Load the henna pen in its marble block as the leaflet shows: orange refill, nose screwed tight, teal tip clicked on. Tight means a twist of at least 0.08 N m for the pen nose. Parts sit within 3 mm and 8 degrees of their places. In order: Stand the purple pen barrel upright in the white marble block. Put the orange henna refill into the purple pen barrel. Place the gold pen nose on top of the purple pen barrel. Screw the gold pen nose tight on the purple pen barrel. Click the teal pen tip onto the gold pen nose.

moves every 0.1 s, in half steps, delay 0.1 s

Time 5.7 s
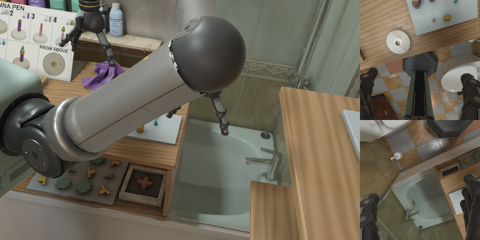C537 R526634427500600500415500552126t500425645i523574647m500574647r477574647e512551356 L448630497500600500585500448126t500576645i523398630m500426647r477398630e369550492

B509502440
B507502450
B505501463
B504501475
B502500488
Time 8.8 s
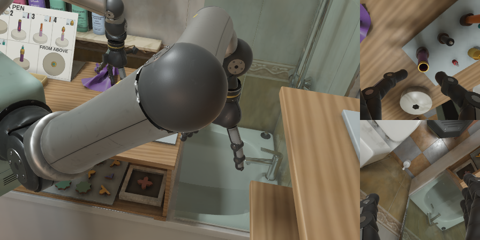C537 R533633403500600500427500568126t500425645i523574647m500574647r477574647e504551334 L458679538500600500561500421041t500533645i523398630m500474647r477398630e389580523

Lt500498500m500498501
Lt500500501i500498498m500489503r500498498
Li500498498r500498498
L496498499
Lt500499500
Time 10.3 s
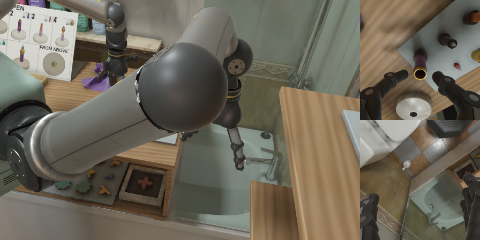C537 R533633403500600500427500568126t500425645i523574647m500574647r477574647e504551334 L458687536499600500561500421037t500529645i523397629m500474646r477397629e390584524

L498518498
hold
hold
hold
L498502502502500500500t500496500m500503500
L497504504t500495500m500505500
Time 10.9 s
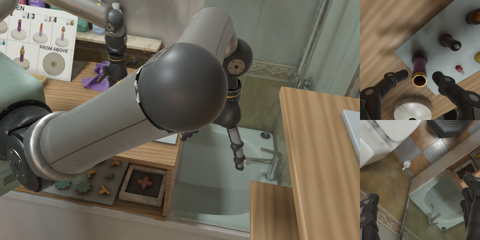C537 R533633403500600500427500568126t500425645i523574647m500574647r477574647e504551334 L458691536500600500561499421037t500528645i523397629m500474646r477397629e391587525

Lt500495500
L498500500t500495500m500505500
Lt500495500m500504500
Lt500495500m500504500
Lt500495500m500504500
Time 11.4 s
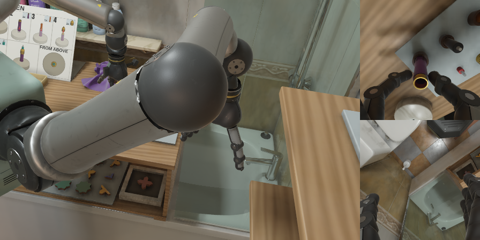C537 R533633403500600500427500568126t500425645i523574647m500574647r477574647e504551334 L458691536500600500561500421023t500521645i523397629m500481646r477397629e391587525

Lt500495500m500504500
Lt500499499m500502499
L496496499t500495498i500503503m500509497r500503503
L496484499t500492496i500506505m500515494r500506505
L496472501t500490496i500506505m500516494r500506505
L498466500t500490496i500506505r500506505
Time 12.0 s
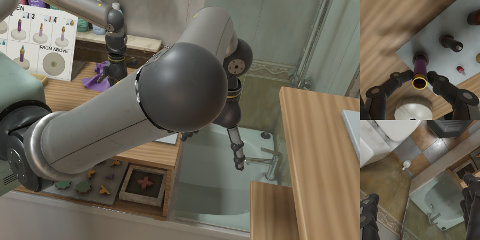C537 R533633403500600500427500568126t500425645i523574647m500574647r477574647e504551334 L458690536500600500561500421018t500519645i523400631m500483646r477400631e391586525

L498464498500500502500i500506505r500506505
L498468498t500490497i500507505r500507505
L498472498i500507505m500516494r500507505
L496484499i500506504r500506504
Li500506504r500506504
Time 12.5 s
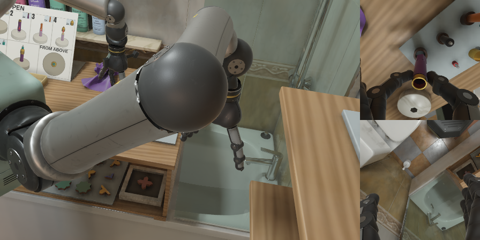C537 R533633403500600500427500568126t500425645i523574647m500574647r477574647e504551334 L458682536499600500561501421017t500518644i523409639m500483646r477409639e390582523

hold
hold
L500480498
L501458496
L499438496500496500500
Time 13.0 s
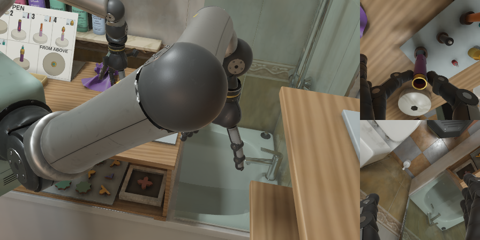C537 R533633403500600500427500568126t500425645i523574647m500574647r477574647e504551334 L458680536499600500561501421017t500518645i523415642m500483646r477415642e390581523

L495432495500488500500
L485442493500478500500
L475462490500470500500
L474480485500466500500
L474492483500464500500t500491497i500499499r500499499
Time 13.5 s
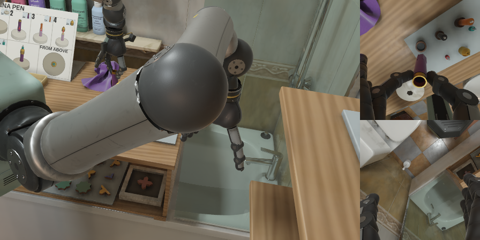C537 R533633403500600500427500568126t500425645i523574647m500574647r477574647e504551334 L456665534499600500572501431012t500516644i523415643m500487645r477415643e385574522

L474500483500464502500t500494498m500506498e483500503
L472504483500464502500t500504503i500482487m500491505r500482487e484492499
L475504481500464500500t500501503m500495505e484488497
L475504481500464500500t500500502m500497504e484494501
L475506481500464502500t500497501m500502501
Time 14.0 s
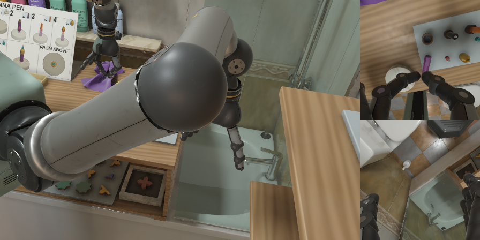C537 R533633403500600500427500568126t500425645i523574647m500574647r477574647e504551334 L450665530499600500591501459003t500512644i523403634m500491645r477403634e379573522

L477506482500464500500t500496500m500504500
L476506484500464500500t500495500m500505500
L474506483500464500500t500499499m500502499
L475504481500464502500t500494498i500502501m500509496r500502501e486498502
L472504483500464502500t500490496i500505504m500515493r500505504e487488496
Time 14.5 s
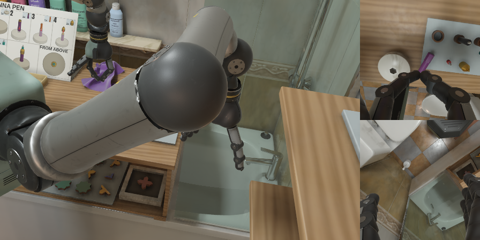C537 R533633403500600500427500568126t500425645i523574647m500574647r477574647e504551334 L444667526499600500600501492000t500509645i523398630m500494647r477398630e373575524

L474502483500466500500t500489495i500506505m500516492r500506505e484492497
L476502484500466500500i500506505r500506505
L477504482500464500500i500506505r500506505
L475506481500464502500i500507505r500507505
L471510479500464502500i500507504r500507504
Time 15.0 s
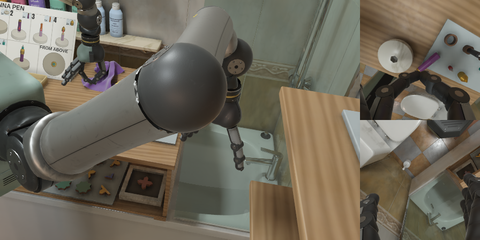C537 R533633403500600500427500568126t500425645i523574647m500574647r477574647e504551334 L438668521498600500597502526000t500507644i523405636m500495646r477405636e368574524

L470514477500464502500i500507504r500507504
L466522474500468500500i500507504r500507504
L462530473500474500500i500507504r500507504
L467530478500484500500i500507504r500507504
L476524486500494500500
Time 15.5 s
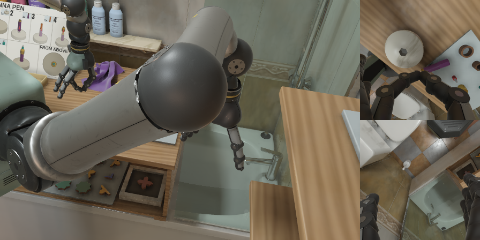C537 R533633403500600500427500568126t500425645i523574647m500574647r477574647e504551334 L429674515497600499584503554000t500507644i523416642m500495646r477416642e362578526

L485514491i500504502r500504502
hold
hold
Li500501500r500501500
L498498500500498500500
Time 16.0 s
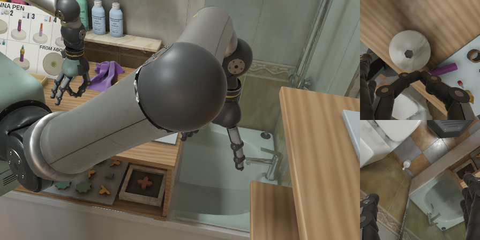C537 R533633403500600500427500568126t500425645i523574647m500574647r477574647e504551334 L426677513497600499583503556000t500507644i523422645m500495646r477422645e360581527

L505498497502486500500t500497498i500494497m500507496r500494497e513492498
L509500495504474499500t500509500i500484491m500493499r500484491
L511500496505466497500t500517500i500481489m500482500r500481489
L511502496503464496500t500517501i500484489m500482501r500484489
L511504498503464496500i500489491r500489491
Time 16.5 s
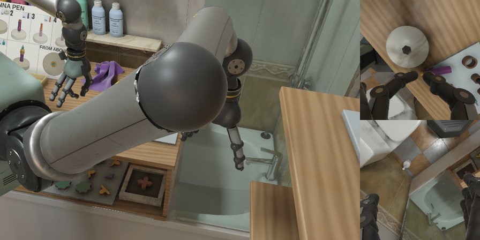C537 R533633403500600500427500568126t500425645i523574647m500574647r477574647e504551334 L428677512499600501569500572013t500517644i523406636m500485646r477406636e362580527

L513504498503464494500i500495496r500495496
L513502496503464494500
L511502494503464496500
L511502494503464496500i500496496r500496496e516498499
L511502496503464494500i500497497r500497497
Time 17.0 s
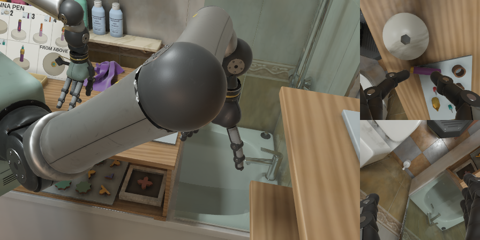C537 R533633403500600500427500568126t500425645i523574647m500574647r477574647e504551334 L432679512501600503541496591032t500526645i523400631m500476646r477400631e364582528

L513502496503466494500
L513504496503466494500i500496497r500496497
L513502496503464494500
L513502496501464494500i500498498r500498498
L511504494501464494500
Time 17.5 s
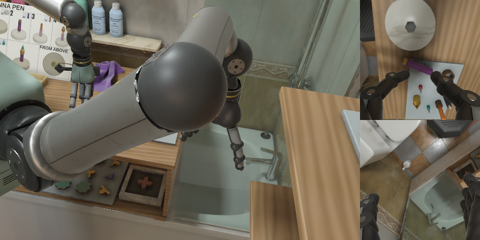C537 R533633403500600500427500568126t500425645i523574647m500574647r477574647e504551334 L436680511505600507508493599032t500526645i523397629m500476646r477397629e368582528

L509504493501466494500
L511504496501466492500e510502500
L511502496501464492500
L511502496501464492500
L511504496499464494500
